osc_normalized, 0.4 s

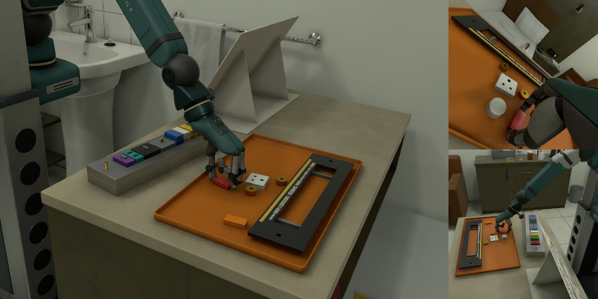R -32 -643 19, 0 0 -100, -17 -99 0, 24, tips 15 19 124, 15 73 126, 7 44 74. Base. Camera -772 -997 475, 81 39 -43, 46 -89 6

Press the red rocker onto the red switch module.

[0.000, 0.000, 0.000, 0.000, 0.000, 0.000, 0.85, 0.014, 0.136, -0.035, 0.018, -0.130, -0.037, 0.000, 0.000, -0.035, 0.000, 0.000, 0.000]
